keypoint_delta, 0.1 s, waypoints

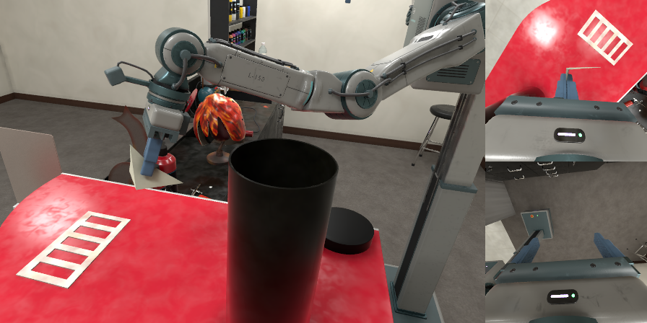R 485 33 1699, 0 100 0, 25 0 97, 110. L -160 290 521, -30 94 -16, -33 6 94, 0. Camera 566, 2 46 89, 100 -3 0

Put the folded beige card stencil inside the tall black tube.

R500500500500500500500500500 L529420454496499513488498511
